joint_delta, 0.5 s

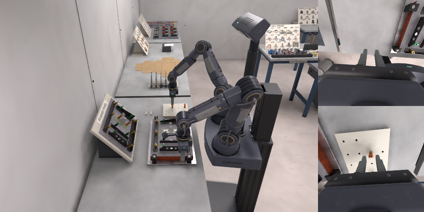R joints 30 32 6 101 -32 43 -9, 427 -392 928, 0 0 -100, 13 -99 0, 28. L joints -14 -5 -32 120 -26 60 1, 299 355 1074, 0 0 -100, 13 -99 0, 22. Torso joints 590. Base. Camera 255 1279 1966, 14 -83 -54, -99 -15 -3

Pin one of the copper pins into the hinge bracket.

R500527489499489473508500 B500500500
